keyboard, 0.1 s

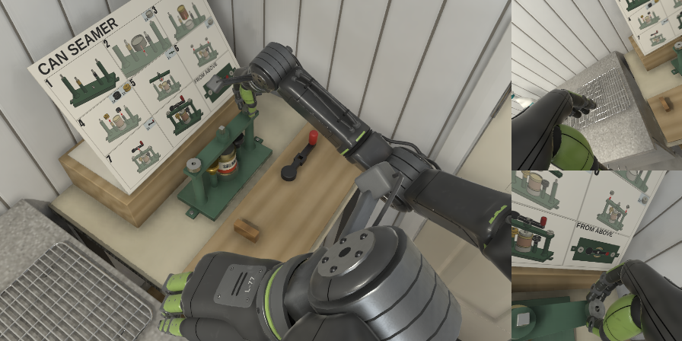R -25 671 675, -1 100 0, -34 -1 94, 18, tips 10 30 124, 24 60 125, 7 67 126, -10 43 56, -22 42 51. L -21 428 137, 0 100 0, 92 0 -39, 96, tips 15 12 123, 21 -106 124, 4 -106 125, -13 -107 122, -28 -104 102. Base. Camera 825, -1 80 60, 100 1 0

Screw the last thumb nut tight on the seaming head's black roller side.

R> e2 x15
